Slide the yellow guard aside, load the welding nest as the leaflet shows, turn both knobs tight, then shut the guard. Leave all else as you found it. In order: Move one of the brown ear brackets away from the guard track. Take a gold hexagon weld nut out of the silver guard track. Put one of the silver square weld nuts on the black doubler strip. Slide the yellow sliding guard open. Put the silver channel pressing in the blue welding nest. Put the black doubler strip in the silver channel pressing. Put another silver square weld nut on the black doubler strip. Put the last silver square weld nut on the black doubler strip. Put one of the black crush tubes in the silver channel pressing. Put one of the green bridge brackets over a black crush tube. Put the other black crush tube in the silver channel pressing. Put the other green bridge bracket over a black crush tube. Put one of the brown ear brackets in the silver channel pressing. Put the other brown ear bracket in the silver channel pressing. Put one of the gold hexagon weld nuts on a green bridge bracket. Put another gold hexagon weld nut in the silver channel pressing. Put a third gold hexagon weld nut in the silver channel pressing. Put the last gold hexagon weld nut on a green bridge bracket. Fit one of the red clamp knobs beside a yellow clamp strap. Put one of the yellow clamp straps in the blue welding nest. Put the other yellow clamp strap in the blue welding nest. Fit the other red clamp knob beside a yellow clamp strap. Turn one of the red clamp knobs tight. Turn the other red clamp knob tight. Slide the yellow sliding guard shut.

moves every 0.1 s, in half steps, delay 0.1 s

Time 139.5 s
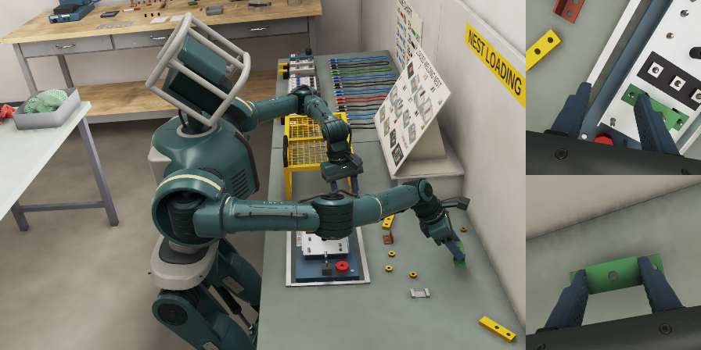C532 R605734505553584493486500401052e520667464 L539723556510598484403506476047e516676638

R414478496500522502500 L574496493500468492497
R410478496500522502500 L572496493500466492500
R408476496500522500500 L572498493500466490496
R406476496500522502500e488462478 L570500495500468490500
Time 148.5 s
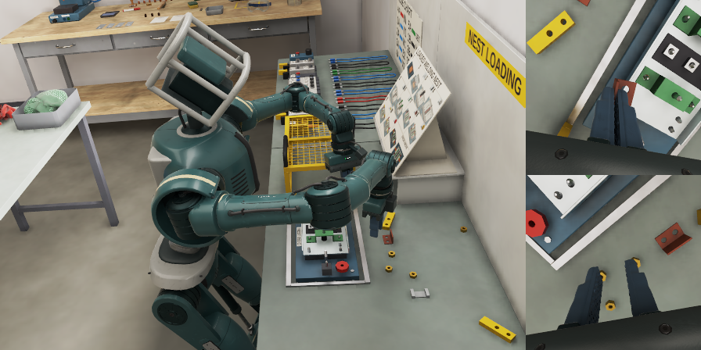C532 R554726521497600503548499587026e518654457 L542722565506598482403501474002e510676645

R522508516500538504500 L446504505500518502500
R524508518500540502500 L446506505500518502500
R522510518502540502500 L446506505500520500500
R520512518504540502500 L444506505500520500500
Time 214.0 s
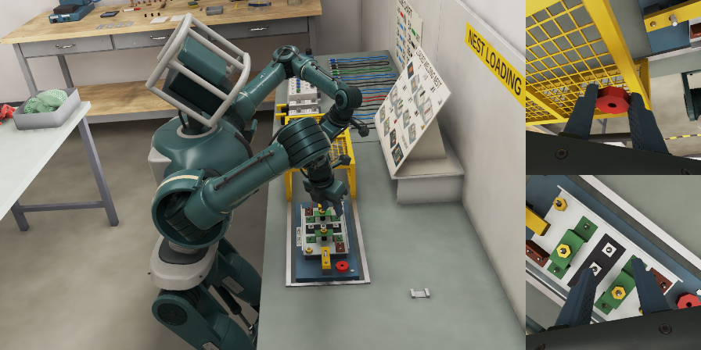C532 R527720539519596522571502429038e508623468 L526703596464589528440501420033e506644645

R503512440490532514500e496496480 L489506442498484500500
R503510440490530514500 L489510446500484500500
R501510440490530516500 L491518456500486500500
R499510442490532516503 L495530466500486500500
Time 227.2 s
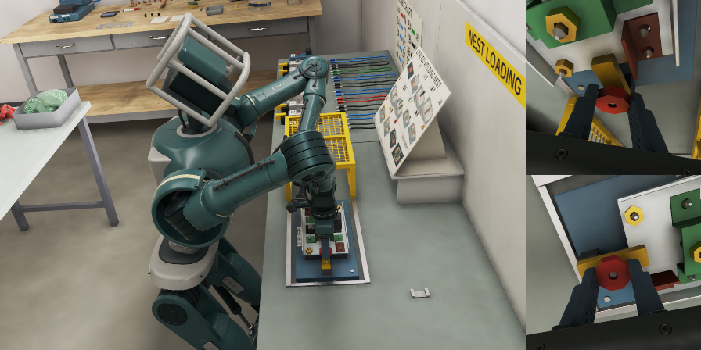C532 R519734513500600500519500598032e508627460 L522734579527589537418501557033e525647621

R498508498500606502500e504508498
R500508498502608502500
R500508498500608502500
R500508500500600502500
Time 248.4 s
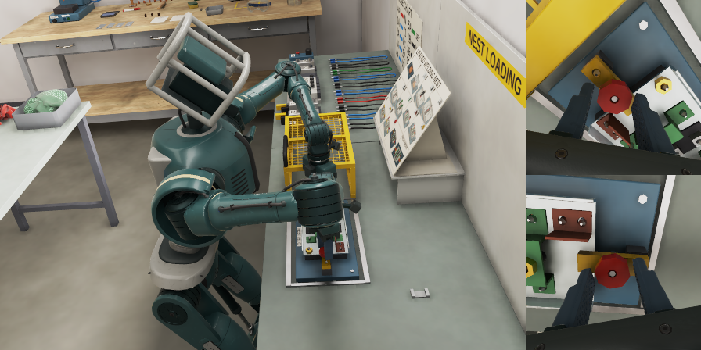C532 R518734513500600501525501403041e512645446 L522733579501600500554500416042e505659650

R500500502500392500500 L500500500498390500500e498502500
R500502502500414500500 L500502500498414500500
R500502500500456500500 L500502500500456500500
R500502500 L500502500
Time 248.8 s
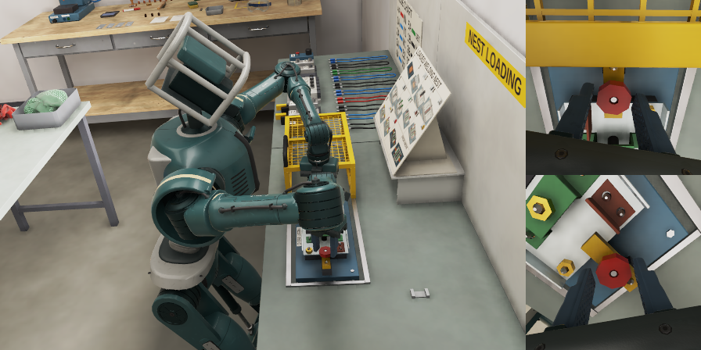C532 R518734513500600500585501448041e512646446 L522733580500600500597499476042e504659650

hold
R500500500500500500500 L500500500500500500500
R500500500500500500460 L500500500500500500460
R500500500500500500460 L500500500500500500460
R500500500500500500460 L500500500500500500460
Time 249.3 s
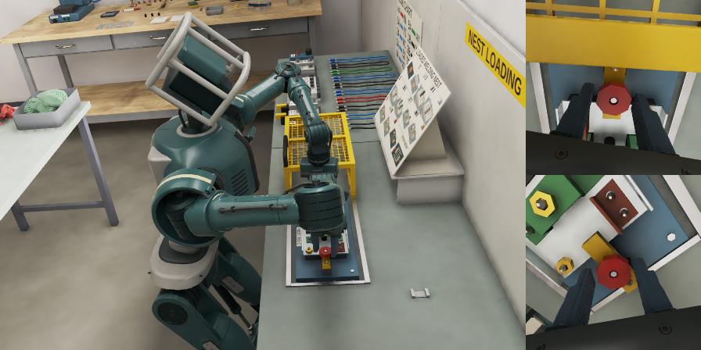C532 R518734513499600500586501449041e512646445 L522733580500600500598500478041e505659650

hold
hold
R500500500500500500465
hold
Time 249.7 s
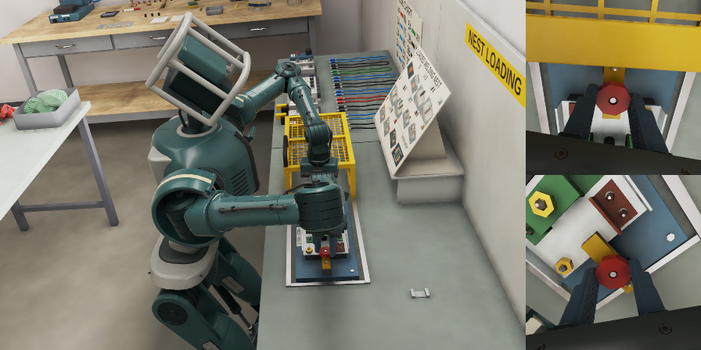C532 R519734513500600500586501449033e512646445 L523733580501600500598500478033e505659650

hold
R498500500500524500500 L498500500500524500500
R498500500500566500500e498492504 L498500500500566500500
R498500500500596500500 L498500500500598500500e500496500
R498500500500608500500 L498500500500608500500
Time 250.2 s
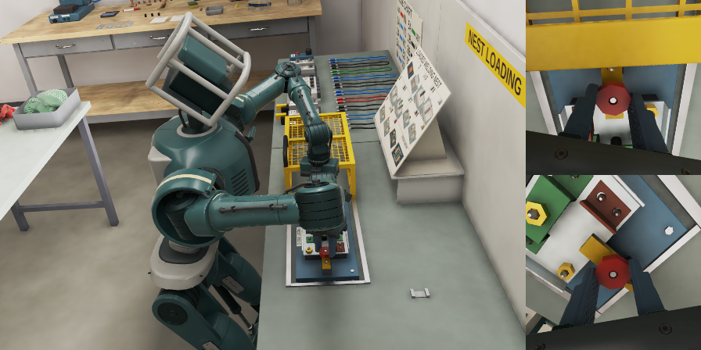C532 R518734513500600500574501433032e512646446 L523733579501600500591499459033e505660650

R500500500500610500500 L498500500500610500500
R500500500500610502500 L498500500500610500500e500494500
R500500500500608502500e498490506 L498500500500610500500
R498500500500610502500 L496500500500610500500
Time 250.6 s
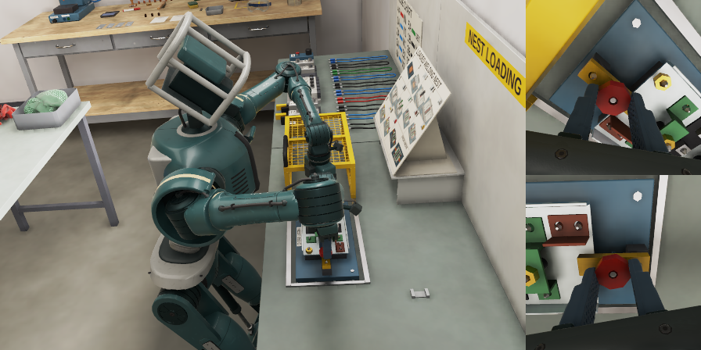C532 R518734513500600501515501401032e512645446 L523733579501600500545499411033e505659650

R498500500500610502500 L496500502500610500500
R498500498500610502500 L496500502500610500500e498494500
R498500498500610502500e500490506 L496500502500610500500
R498500498500610502500 L496498502500610500500
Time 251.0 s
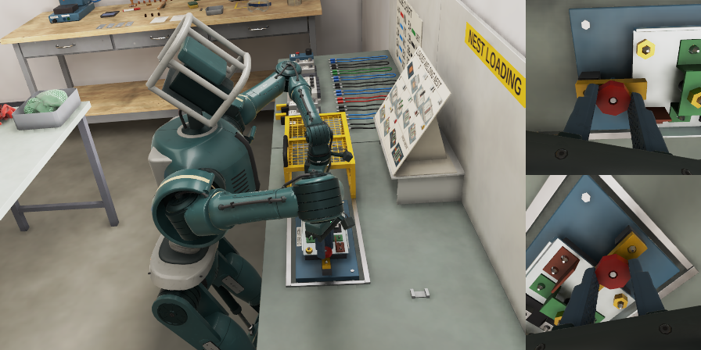C532 R519734513500600501433501425032e512643448 L523734579500600499460499409033e505658650

R498500498500610502500 L496498502500610500500
R496500498500610502500e498490506 L498500502500610500500
R496500498498586502500 L498500502500586500500
R496500498498544502500 L498500502500546500500
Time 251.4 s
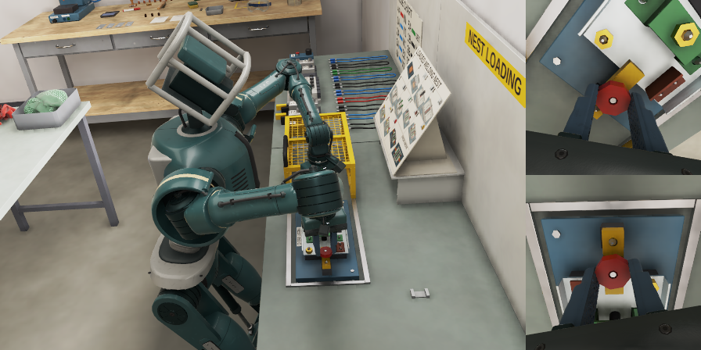C532 R519734513500600501400500495032e512640449 L522734579500600499407499464033e506657649

hold
R496500498500502502500
hold
hold
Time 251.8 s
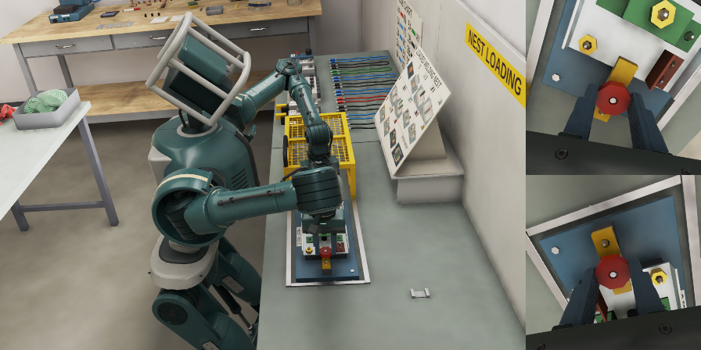C532 R519734513500600501401500514032e511640449 L522734579500600499401500483033e506657649

R496500498500542502500 L498498502500542500500
R496500498500586502500 L498498502500586500500
R496500498500608502500e496486510 L498498502500608500500e498494500
R496498498500610504500 L498498502500610500500
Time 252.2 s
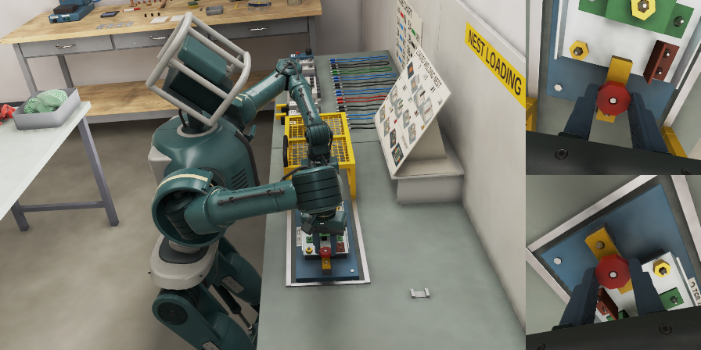C532 R519734513501600501409500542032e511639450 L522734579499600499401500512033e506657649

R496498498500610504500 L500498504500610498500
R496498498500610504500 L500498504500610498500e496494502
R496498498500608504500e498482512 L500498502500610498500
R496498498500608502500 L500498502500610498500
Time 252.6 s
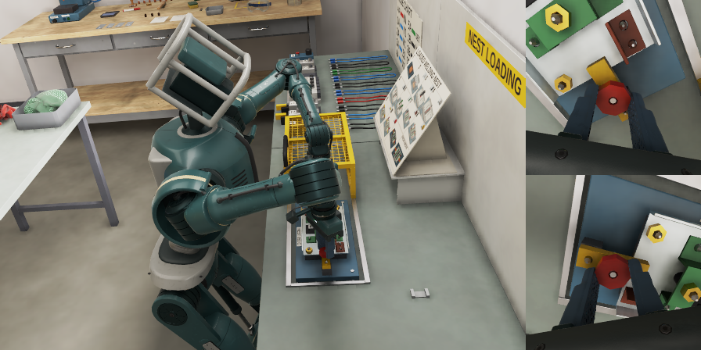C532 R519734513501600500466500594032e511636452 L522734579499600500438500579033e506656649

R496498500500610502500 L500498502500610498500
R496500500500610502500 L500498502498610498500
R496500502500610502500 L500498502498610500500
R496500502502610502500e494478518 L500498502498610500500e498494502
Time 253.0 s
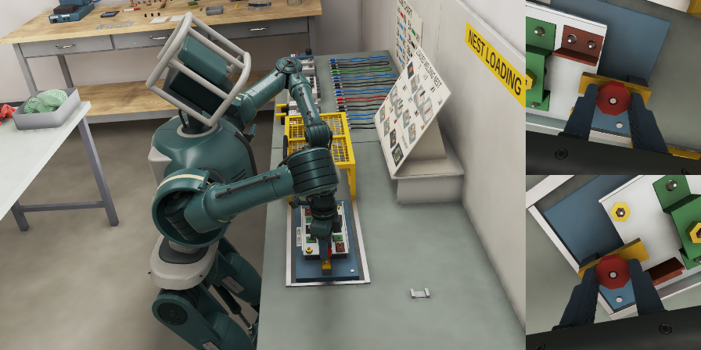C532 R519734513500600500542500591032e510632455 L522734579499600500512500599033e506655649

R496500502502610502500 L500498502498610500500
R496500502500602502500 L500498500498602500500
R496500502500566502500 L500498500498566500500
R498500502502526502500 L500498500498526500500
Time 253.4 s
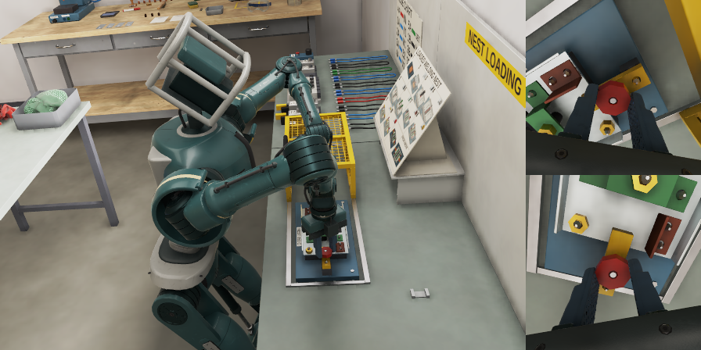C532 R519734513500600500593500536032e509628459 L522734580500600501578500563033e506655649

hold
hold
R498498502500500502514 L500498500498500500515
R498498502500500502509 L500498500498500500509
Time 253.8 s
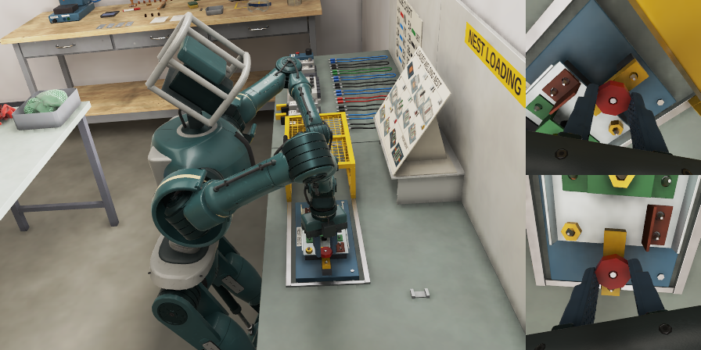C532 R519734513500600500597500525032e509627460 L522734580500600500584500554033e506655649

hold
L500500500500500500500
R500500500502492500500 L500500500500492500500
R500500500502456500500 L500500500500456500500
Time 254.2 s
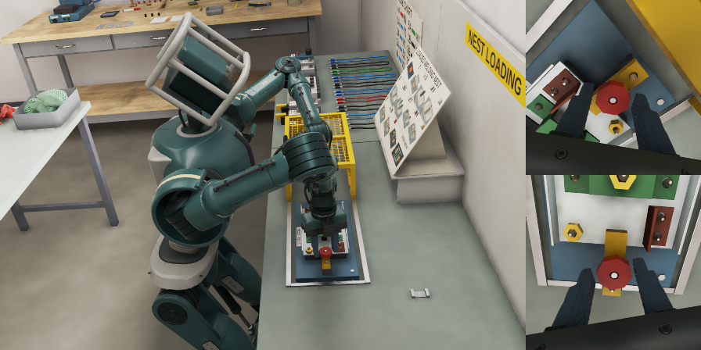C532 R518734513499600500597501525041e509627460 L522733580500600500584500553042e505655649

R500500500500416500500 L500500500500418500500e500498498
R500500500500396498500 L500500500500396500500
R498500500500392498500e504518484 L500500500500392500500
R498500500500390500500 L498500500500390502500
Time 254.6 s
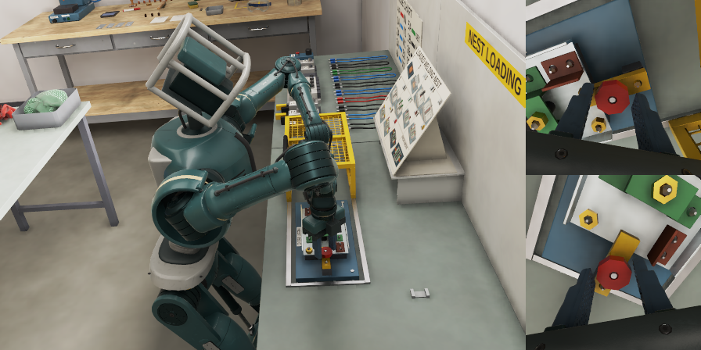C532 R518734513499600501574500568041e509631456 L522733580500600500550500587042e505655649

R500502500500390500500 L500500500500390502500
R502502500502390500500e502516486 L502500500500390500500e500502500
R500500500502390500500 L500500500500390500500
R500498500500390498500 L498500500500390500500
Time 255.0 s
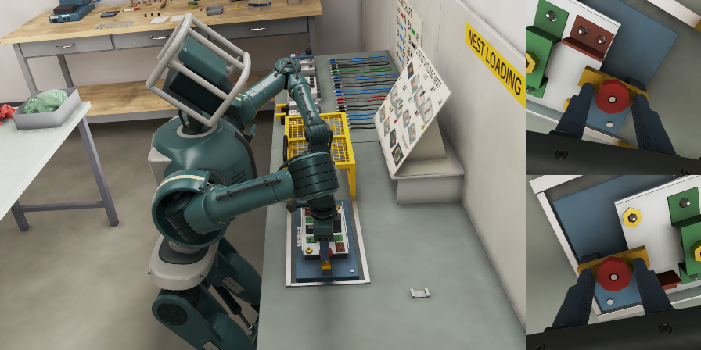C532 R518734513499600500514500599041e510634453 L522733580499600500483500599042e505656649

R500498498500392498500 L498500500500390502500e500502500
R500500500500392500500 L500500500500392502500
R502500500500390500500e502512492 L502500500500392500500
R502500500500390500500 L500500500500390500500
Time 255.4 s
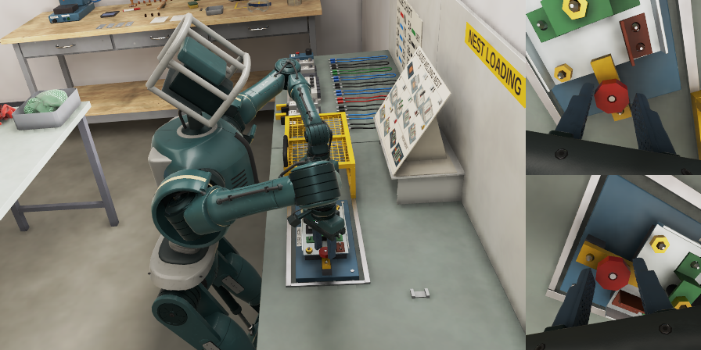C532 R518734513500600500433500574041e511638451 L522733579499600499413500549042e505656649

R500500500502392500500 L500500500500390500500e500500500
R500502500502392500500 L500500500500390502500
R500502500500390500500e502510494 L500500500500390502500
R500500500500390498500 L500500500500390500500
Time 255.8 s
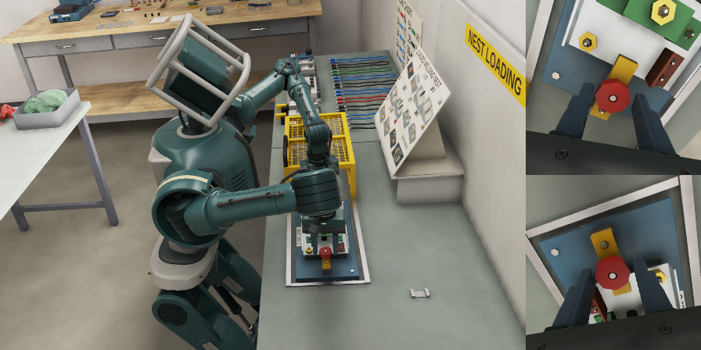C532 R518734513499600500401499515041e511641449 L522733579500600499401500483042e505657650

R500500500500390498500 L500500500500392500500
R500500500500390500500e502508494 L500500500500392500500e502500498
R500500500500390500500 L502500500500390500500
R500500502500390500500 L502500500500390500500
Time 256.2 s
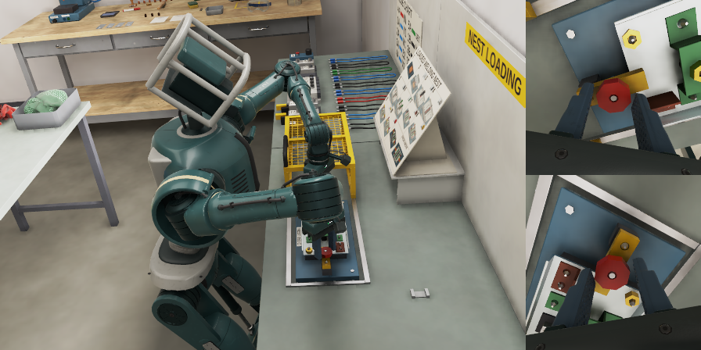C532 R518734513500600500426500432041e512643448 L522733579500600499450499413042e505658650

R500500500500392500500e500508496 L500500500500390502500e500502500
R500498500500392500500 L498500500500390502500
R498498500500390500500 L500500498500392500500
R498500500502390500500e500506496 L500500500500392500500
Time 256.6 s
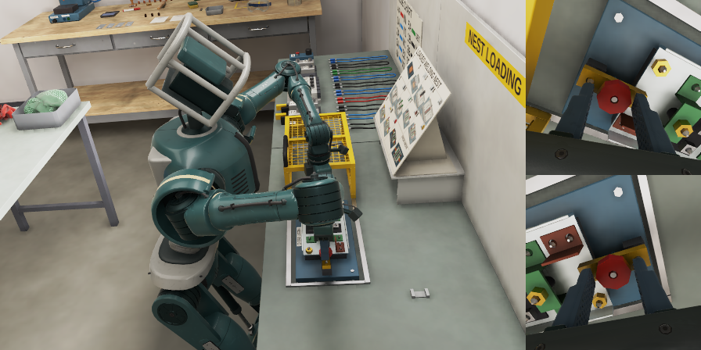C532 R519734513500600500486500401041e512644447 L522733579500600500517500401042e505658650

R500502500502390500500 L500500500500390500500
R500500498500392500500 L500500500500390500500e500500500
R500500500500398498500 L500500500500398500500
R500502500500434498500 L500500500500434500500
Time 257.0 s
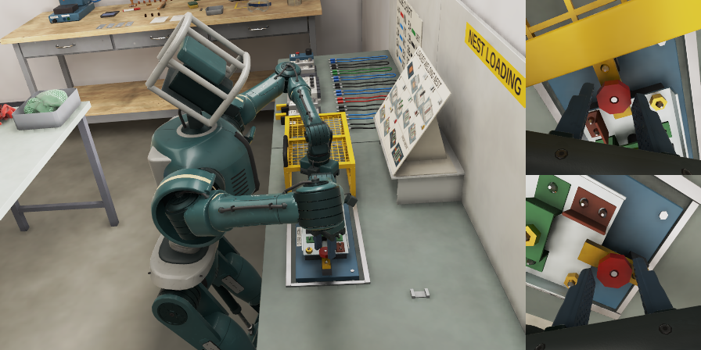C532 R518734513499600501567501426041e512646446 L522733579500600500587500451042e505659650

R500502500500474500500 L500502500500474500500
L500502500
hold
hold
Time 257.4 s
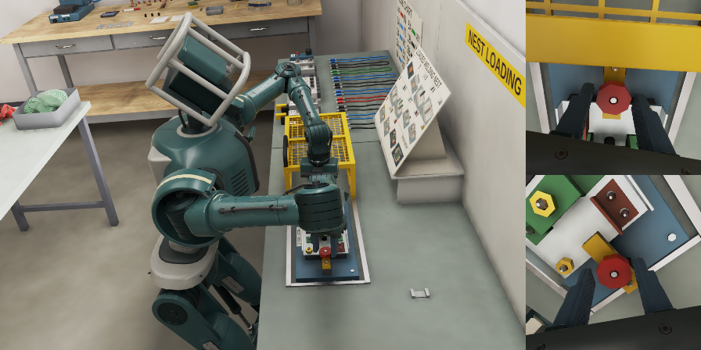C532 R518734513500600501586501449041e512647445 L522734580500600500598500478042e505660650

R500500500500500500460 L500500500500500500460
R500502500500500500460 L500500500500500500460
R500500500500500500462 L500500500500500500460
hold
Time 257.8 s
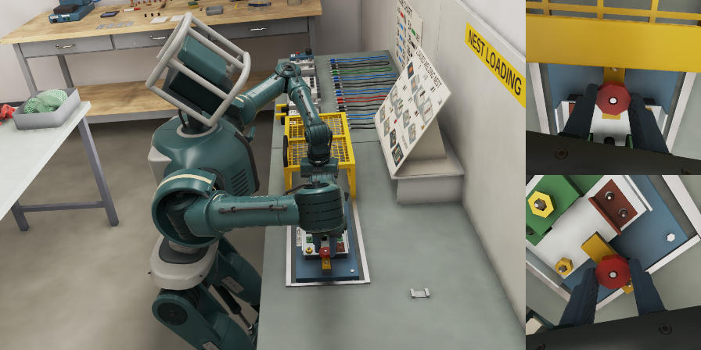C532 R519734513500600501586501449033e512647445 L523734579500600500598500478033e505660650

R498500502500506500500 L498500500500508500500
R498500502500544500500 L498500500500544500500
R500500502500584500500e500492506 L500500500500582500500e500494498
R500500502500606502500 L498500500500604500500
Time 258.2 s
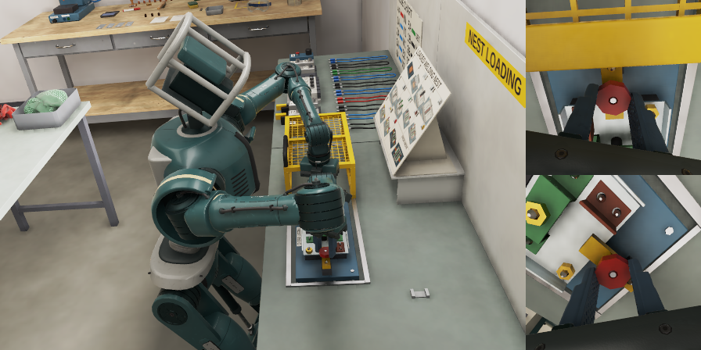C532 R518734513500600501574501433032e512647445 L523734579500600500591500459033e505660650

R500502502500610502500 L498500500500610500500
R500502500500610502500e500490506 L498500500500610500500e500496500
R500500500500610502500 L498502500500610500500
R500500500500610502500 L496500500500610500500
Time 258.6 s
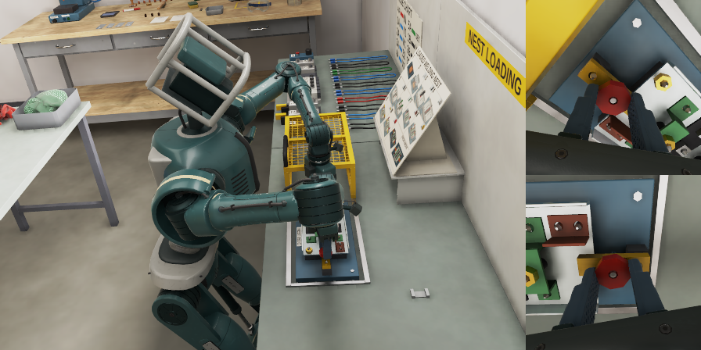C532 R518734513500600501515501401032e512645446 L523734579500600500545500411033e505659650

R500500500500610502500 L496500500500610500500e500494500
R498500500500608502500 L496500500500610500500
R498500498500608502500e498490506 L496500502500610500500
R498500498500610502500 L496500502500610500500
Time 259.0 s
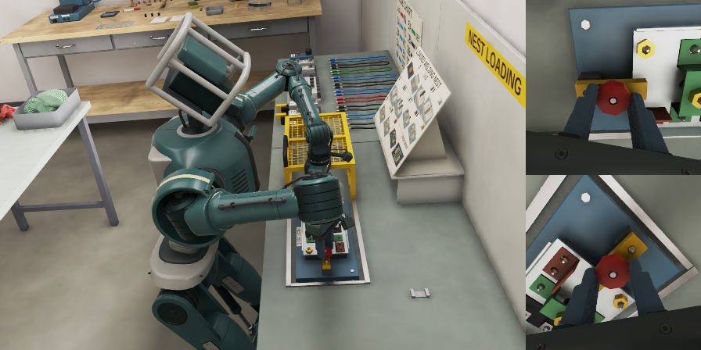C532 R519734513500600501441500419032e512643447 L523734579500600500469500405033e505658649

R498500498500610502500 L496500502500610500500e498494502
R498500498498610502500 L496500502500610500500
R498500498498602502500 L496500502500602500500
R498500498500566502500 L498500504500566500500
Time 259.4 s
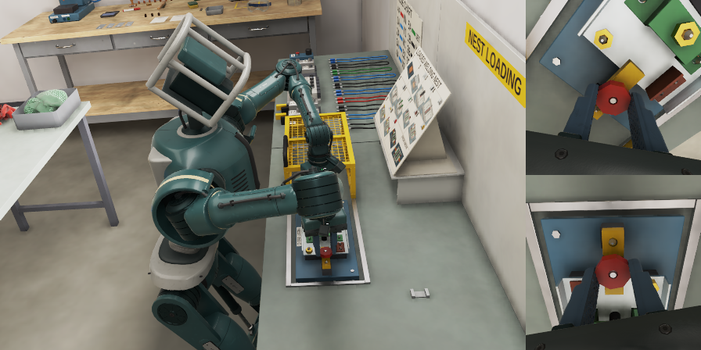C532 R519734513500600501400500494032e511641448 L522734579500600499407500464033e505657649

R498500498500526502500
L498500504500504500500
hold
R498500498498508502500 L498500504500506500500
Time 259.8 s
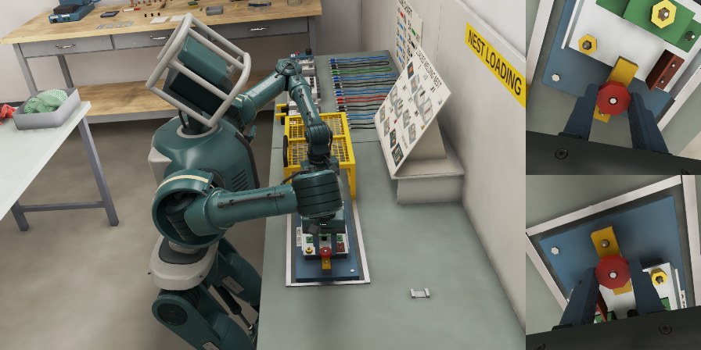C532 R519734513500600501401500514032e511641449 L522734579500600499401500484033e505657649

R498500498498544502500e500490506 L498500504500542500500e498492500
R498500498500582502500 L498500504500582500500
R496500498500604502500 L498500504500604500500
R496500498500610504500e498486508 L498500504500608500500
